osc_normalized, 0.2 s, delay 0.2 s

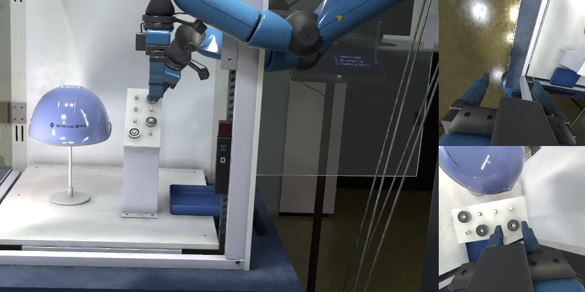R 688 -208 338, 38 -60 -71, 0 -76 64, 41. L 682 216 410, 0 0 -100, 0 -100 0, 94. Camera 678 1667 638, -9 -97 -23, -100 8 6

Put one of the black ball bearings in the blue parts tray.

[0.030, -0.053, -0.059, 0.000, 0.000, 0.000, 0.12, 0.000, 0.000, 0.000, 0.000, 0.000, 0.000, -1.00]
